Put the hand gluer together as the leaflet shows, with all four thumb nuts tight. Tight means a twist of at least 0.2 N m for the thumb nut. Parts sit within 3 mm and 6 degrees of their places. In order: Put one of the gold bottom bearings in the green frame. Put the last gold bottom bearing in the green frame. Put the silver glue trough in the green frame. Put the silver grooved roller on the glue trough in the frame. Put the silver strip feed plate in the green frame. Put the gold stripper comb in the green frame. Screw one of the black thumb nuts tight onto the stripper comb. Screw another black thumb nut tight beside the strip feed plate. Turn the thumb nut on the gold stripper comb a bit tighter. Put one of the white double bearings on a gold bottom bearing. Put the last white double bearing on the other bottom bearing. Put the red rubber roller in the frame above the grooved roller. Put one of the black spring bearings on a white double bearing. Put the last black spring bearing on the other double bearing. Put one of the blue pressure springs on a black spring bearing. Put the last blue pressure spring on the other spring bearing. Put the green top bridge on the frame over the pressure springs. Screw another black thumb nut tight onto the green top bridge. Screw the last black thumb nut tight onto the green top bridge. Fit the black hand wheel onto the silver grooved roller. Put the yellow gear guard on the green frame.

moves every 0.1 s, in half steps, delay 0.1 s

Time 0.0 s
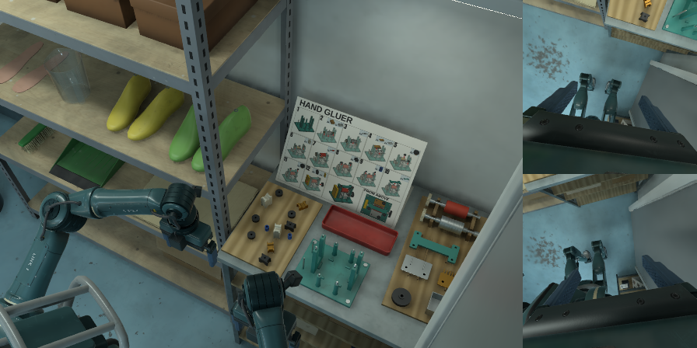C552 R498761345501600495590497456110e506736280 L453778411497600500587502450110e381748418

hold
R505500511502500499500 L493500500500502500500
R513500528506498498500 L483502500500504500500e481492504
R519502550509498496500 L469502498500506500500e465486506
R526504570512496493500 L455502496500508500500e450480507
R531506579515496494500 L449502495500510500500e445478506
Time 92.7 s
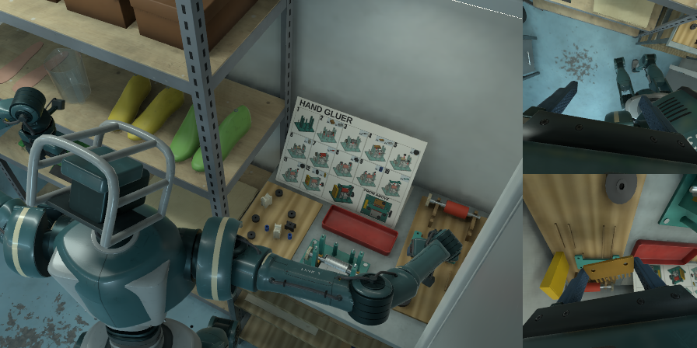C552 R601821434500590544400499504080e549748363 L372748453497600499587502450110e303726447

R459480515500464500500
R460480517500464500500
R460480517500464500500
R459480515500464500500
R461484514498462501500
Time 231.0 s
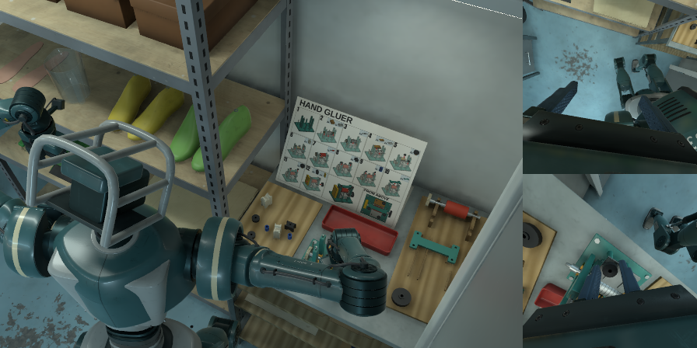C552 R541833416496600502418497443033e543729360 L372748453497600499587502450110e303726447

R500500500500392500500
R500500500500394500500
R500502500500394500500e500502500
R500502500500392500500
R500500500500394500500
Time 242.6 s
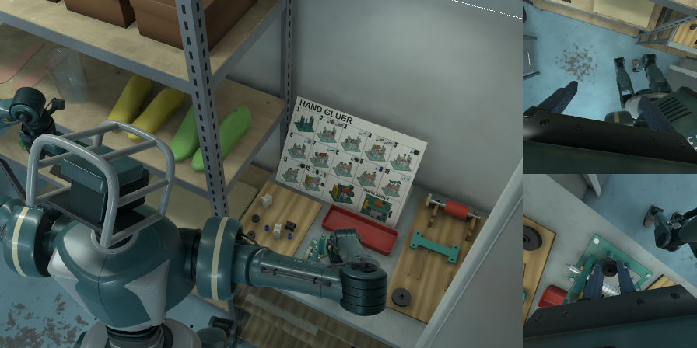C552 R541834417497600504401497484025e543729359 L372748453497600499587502450110e303726447

R502500499500608500500
R502500499500608500500
R502500499500608500500
R502500499500608500500e498506494
R502500499500608500500
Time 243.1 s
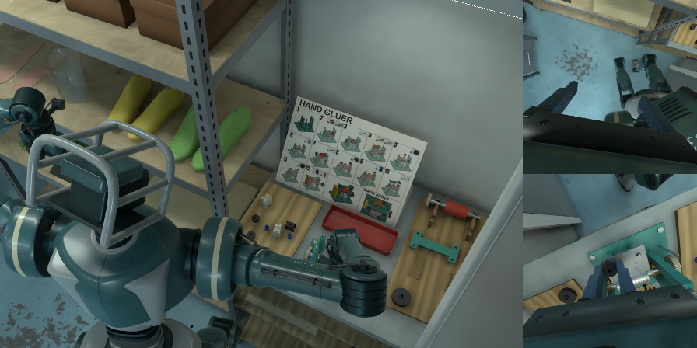C552 R544834420501600505434497575025e543730359 L372749453497600499587502450110e303726447

R502500499501608502500
R502500499501608502500
R500500500500608500500e501506494
R500500500500608500500
R500498500500608500500
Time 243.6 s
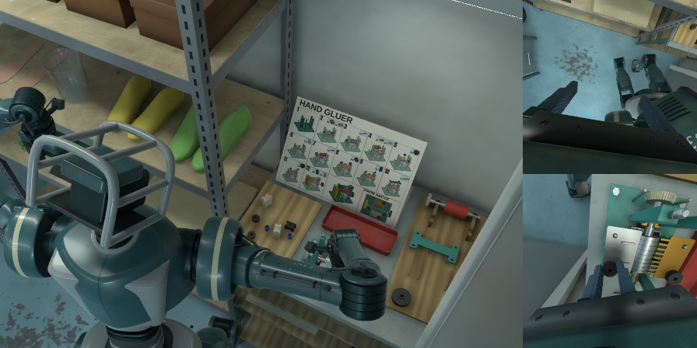C552 R547834419505600502528496596025e543731358 L372748453497600499587502450110e303726447

R500498500500606500500
R500498500500600500500
R500498500500562500500
R500498500500522500500
hold
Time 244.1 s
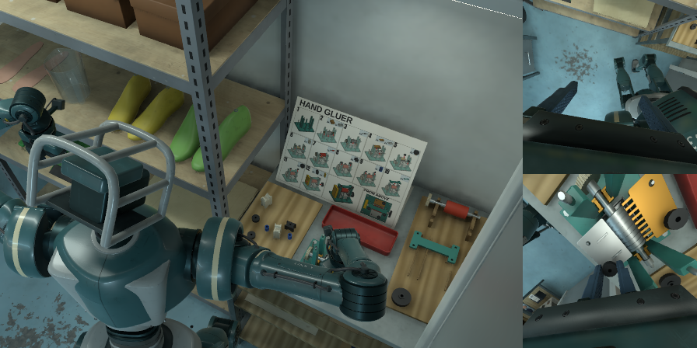C552 R548834417505600499582496557025e543731358 L372748453497600499587502450110e303726447

hold
R500498500500500500515
R500498500500500500508
hold
hold
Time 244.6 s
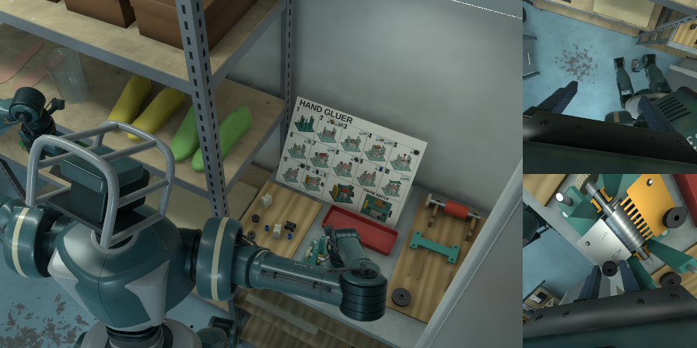C552 R548833417505600499582496557033e543731358 L372748453497600499587502450110e303726447

R500500500500492500500
R500502500500456500500e500504497
R500502500500416500500
R500500500500396500500
R500500500500394500500
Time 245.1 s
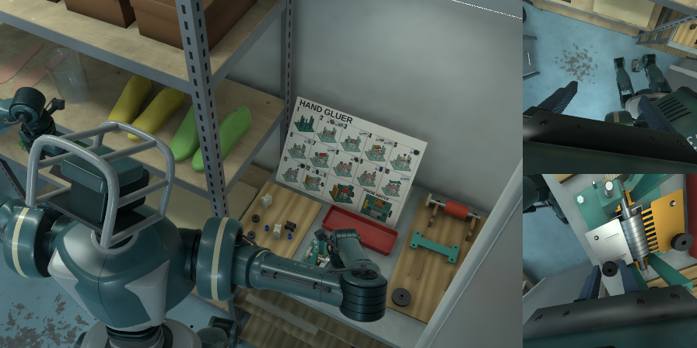C552 R548833418505600502542496591033e543731358 L372748453497600499587502450110e303726447

R500500500500394500500e500500500
R500500500500394500500
R500500500500394500500
R500498500499394498500
R500498500500392500500e500498500
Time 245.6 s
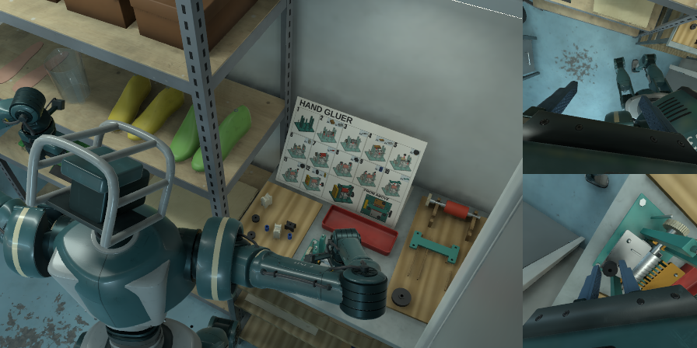C552 R545833420502600505447497585033e543730359 L372748453497600499587502450110e303726447

R500500500500392500500
R500502500500394500500
R500502500500392500500
R500500500500394500500e499500498
R500498500500392500500
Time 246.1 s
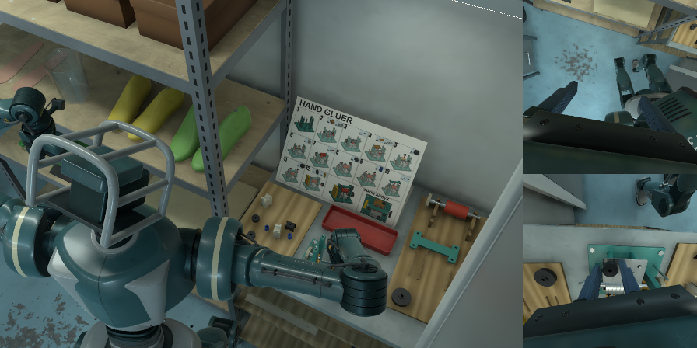C552 R542834418497600504400497500033e543730360 L372749453497600499587502450110e303726447

R500500500500394500500
R501500502502394499500
R500500500500394500500
R499500498500392500500e500502500
R500500500500394500500
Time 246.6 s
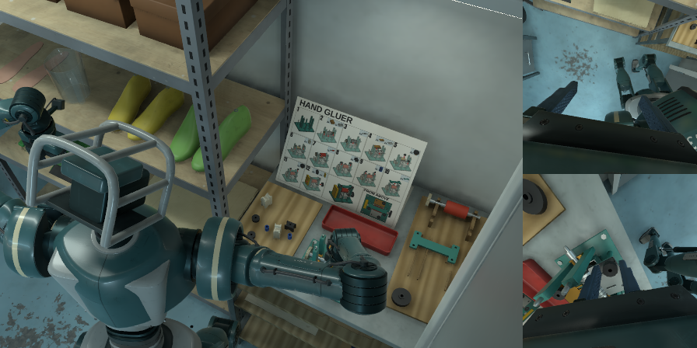C552 R542833414495600500447497415033e543729360 L372748453497600499587502450110e303726447

R500500500500394500500
R500500500499392498500
R500500500500394500500
R500500500500394500500e499502498
R500500500500392500500
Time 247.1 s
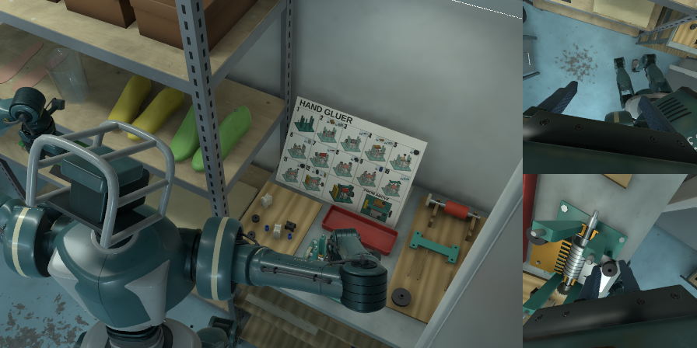C552 R545834413498600496543497410033e543728361 L372749453497600499587502450110e303726447

R500500500500392500500
R500500500500400500500
R500500500500438500500
hold
hold
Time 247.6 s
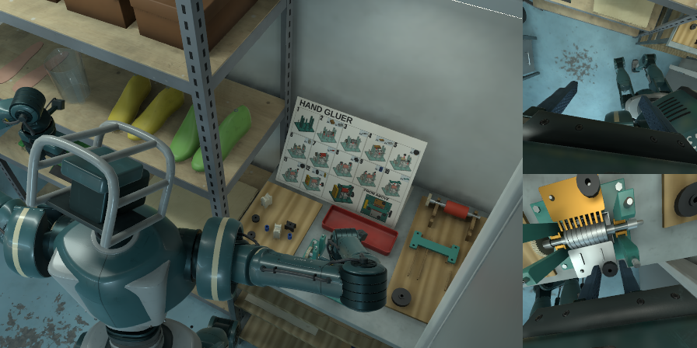C552 R547834413501600496590497457033e543728361 L372748453497600499587502450110e303726447

hold
R502500499500500500495
hold
R500500500500500500495
R500500500500500500495
R500500500500500500495
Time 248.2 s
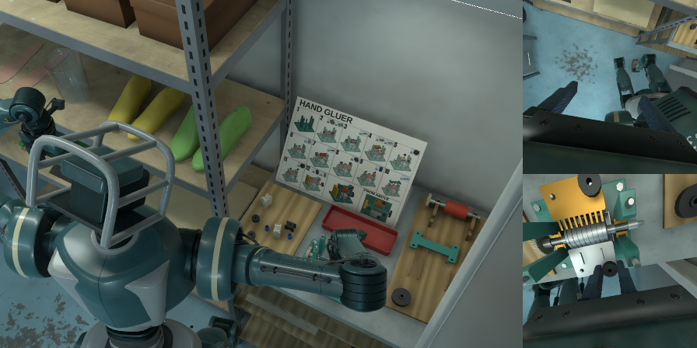C552 R547834413501600496590497457026e543728361 L372748453497600499587502450110e303726447

hold
R500500500500500500495
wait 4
R500502500
hold
hold
R502502499500546500500
R502502499500590500500e502506496
R502502499500606500500
R502502499500606500500
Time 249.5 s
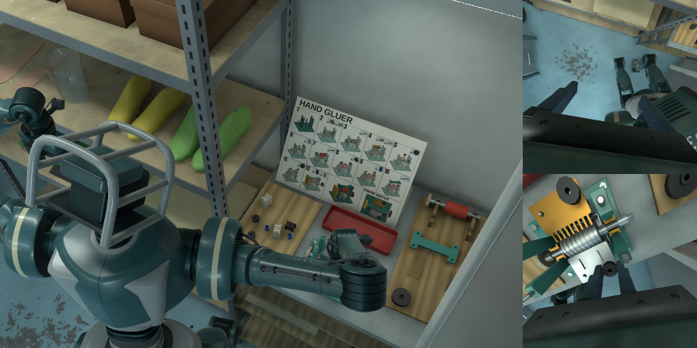C552 R545834413499600496565497424025e543728361 L372748453497600499587502450110e303726447

R502502499500608500500
R500502500500608500500e499506496
R500502500500606500500
R500502500500606500500
R502502499500608500500
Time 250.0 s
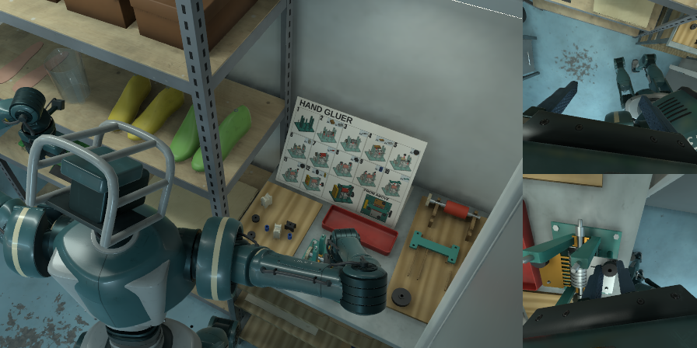C552 R542834414496600499470497405025e543729360 L372748453497600499587502450110e303726447

R502502499501606502500
R502502499501606502500e501506494
R502502499500608500500
R502502499500608500500
R502502499500608500500
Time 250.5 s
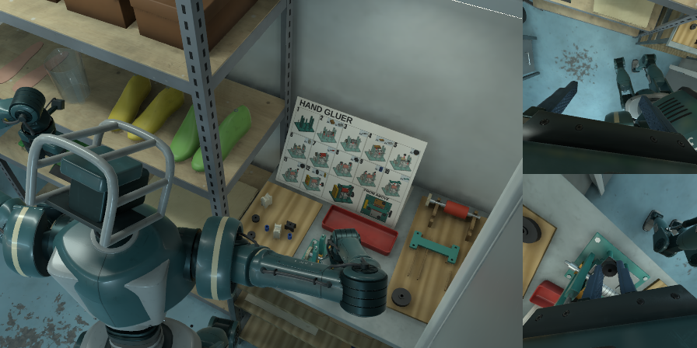C552 R541834417496600503403497474025e543730360 L372748453497600499587502450110e303726447

R502502499500608500500
R502502499500608500500e499508496
R502502499500608500500
R502502499501608502500
R500502500501606502500
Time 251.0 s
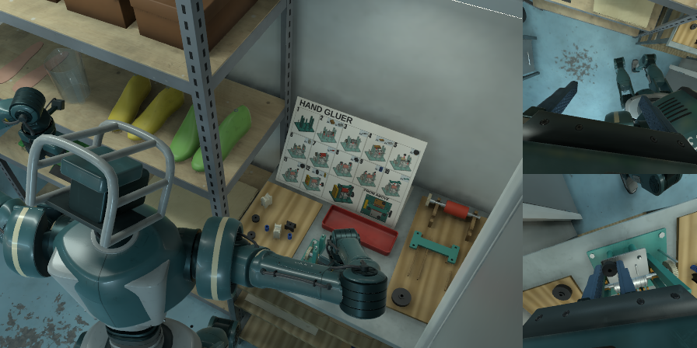C552 R544834420501600505427497568025e543730359 L372748453497600499587502450110e303726447

R500502500498608501500
R500502500498608501500e500508497
R500502500500606500500
R502502499500606500500
R502502499501606502500
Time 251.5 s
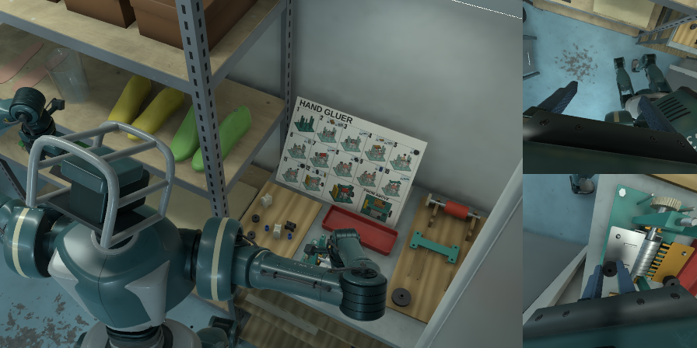C552 R547834419505600503518497598025e543731358 L372748453497600499587502450110e303726447

R502502499500608500500e501506494
R502502499500602500500
R502502499500562500500
R502502499500522500500
hold
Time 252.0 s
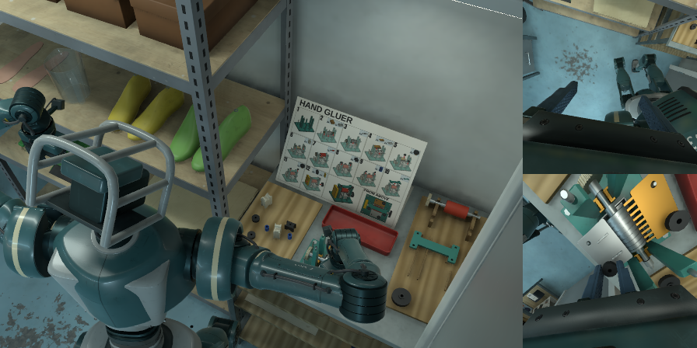C552 R548834417505600499582497557025e543732358 L372748453497600499587502450110e303726447

hold
R500500500500500500500
hold
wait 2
R500500500500500500514
R500500500500500500508
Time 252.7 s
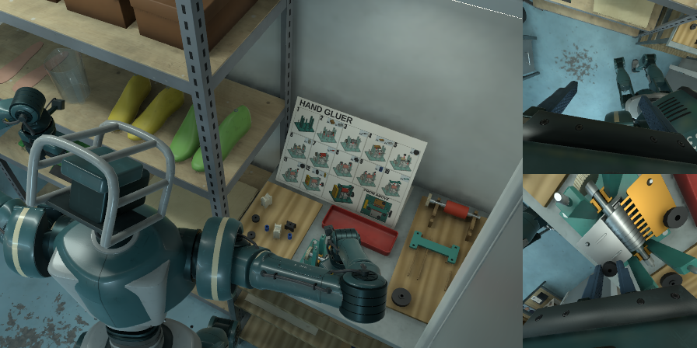C552 R548834417505600499583497556029e543732358 L372748453497600499587502450110e303726447

hold
hold
R500500500500496500500
R500500500500462500500
R502502499500420500500
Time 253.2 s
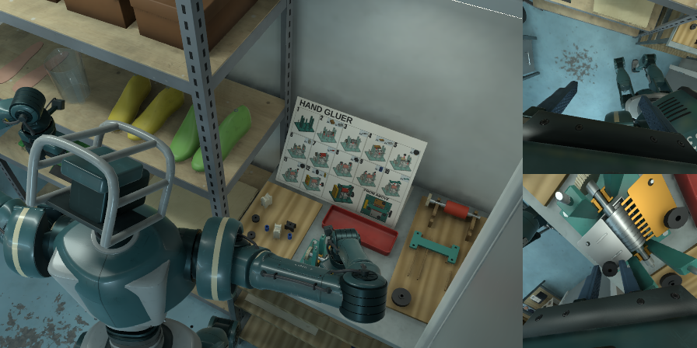C552 R548834417505600500576497565033e543732358 L372748453497600499587502450110e303726447

R502502499500398500500
R500500500500394500500
R500500500500394500500e500500500
R500500500502394499500
R500500500502394499500
